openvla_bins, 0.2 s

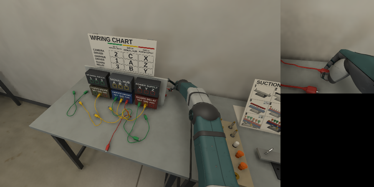R 243 -33 1040, -39 42 82, 63 -52 57, 3, tips 16 33 124, 16 60 125, 7 44 64. Base. Head 17 41. Camera 708, 0 -75 -66

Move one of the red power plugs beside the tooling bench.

148 119 109 133 133 125 0 128 128 128 128 128 128 128 128 128 128 128 128 128 128
